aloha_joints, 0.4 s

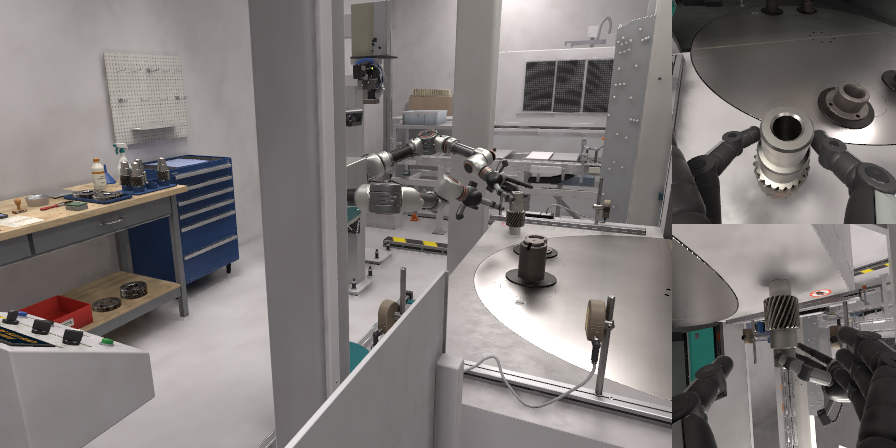R joints 100 29 -105 108 35 -26 -22, 670 66 142, 55 73 -41, -80 60 0, 100, tips 0 -60 145, 23 58 147, 0 58 147, -23 58 147. L joints 119 44 -123 86 -87 18 -70, 763 191 155, 78 -42 -45, -47 -88 0, 45, tips 0 34 145, 23 -103 129, 0 -29 147, -23 -102 129. Torso joints 587. Base. Camera 880 -1906 608, -38 88 -27, 92 39 -2
[2.069, 0.760, -2.145, 1.496, -1.510, 0.313, -1.220, 0.36, 0.000, 0.034, 0.145, 0.023, -0.103, 0.129, 0.000, -0.029, 0.147, -0.023, -0.102, 0.129, 1.740, 0.511, -1.840, 1.890, 0.612, -0.449, -0.390, 0.80, 0.000, -0.060, 0.145, 0.023, 0.058, 0.147, 0.000, 0.058, 0.147, -0.023, 0.058, 0.147, 0.587, 0.000, 0.000, 0.000]

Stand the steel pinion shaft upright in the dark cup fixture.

[2.069, 0.760, -2.145, 1.496, -1.510, 0.312, -1.221, 0.21, 0.000, 0.024, 0.143, 0.023, -0.101, 0.131, 0.000, -0.015, 0.143, -0.023, -0.101, 0.131, 1.673, 0.409, -1.825, 1.754, 0.580, -0.428, -0.396, 0.80, 0.000, -0.060, 0.145, 0.023, 0.059, 0.147, 0.000, 0.059, 0.147, -0.023, 0.059, 0.147, 0.587, 0.000, 0.000, 0.000]
